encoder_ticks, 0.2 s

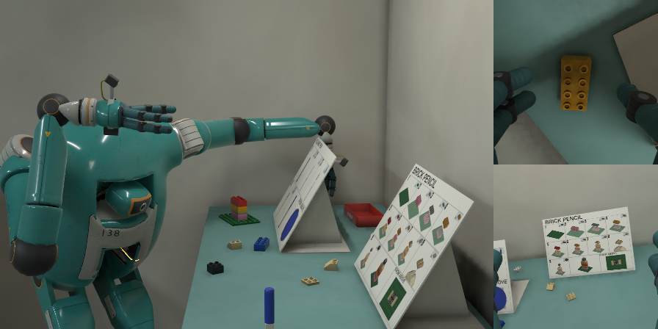R joints 78 31 12 139 64 -88 116, 457 -59 411, 58 81 -7, 80 -58 -12, 126, tips 0 -75 146, 12 74 147, -12 74 147. L joints -39 67 66 70 -94 93 -117, 93 781 59, -1 0 -100, 37 -93 0, 72, tips 0 45 146, 12 -44 147, -12 -44 147. Torso joints 379. Base. Camera 1648 -800 548, -77 62 -17, 63 78 -1
2939,2400,2186,3626,2776,1045,3372,126,0,-75,146,12,74,147,-12,74,147,1605,2810,2801,2841,982,3105,713,72,0,45,146,12,-44,147,-12,-44,147,379,0,0,2048

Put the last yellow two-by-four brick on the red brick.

2951,2404,2187,3624,2778,1041,3378,126,0,-75,146,12,74,147,-12,74,147,1610,2776,2800,2863,971,3095,694,72,0,45,146,12,-44,147,-12,-44,147,376,0,0,2048
